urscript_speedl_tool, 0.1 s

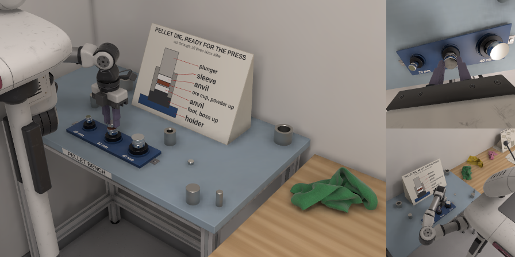R -253 913 1475, -1 100 1, 79 1 -61, 30. Base. Camera 992, 0 54 84, 100 0 0

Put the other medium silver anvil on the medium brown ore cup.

speedl(in_tool([-0.001, 0.007, 0.021, 0.00, 0.00, 0.00]), a=5)
rq_move(204)
set_base([0.000, 0.000, 0.00])
